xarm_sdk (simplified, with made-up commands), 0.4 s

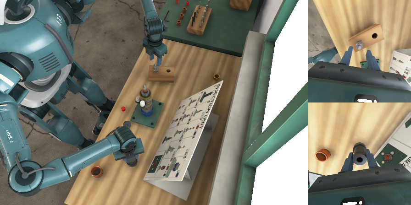R 460 -193 72, 0 0 -100, 79 61 0, 36. L 391 271 135, 0 1 -100, 91 -41 0, 41. Base. Camera 682 -443 1032, -20 47 -86, 93 36 -2
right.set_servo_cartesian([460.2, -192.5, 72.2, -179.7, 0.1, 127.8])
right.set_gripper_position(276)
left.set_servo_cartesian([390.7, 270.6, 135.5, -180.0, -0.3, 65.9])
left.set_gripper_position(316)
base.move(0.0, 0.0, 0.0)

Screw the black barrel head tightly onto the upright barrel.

right.set_servo_cartesian([455.4, -149.4, 155.9, -179.8, 0.1, 140.8])
right.set_gripper_position(6)
left.set_servo_cartesian([390.5, 270.9, 135.5, -180.0, -0.3, 65.9])
base.move(-0.2, -0.1, 0.0)
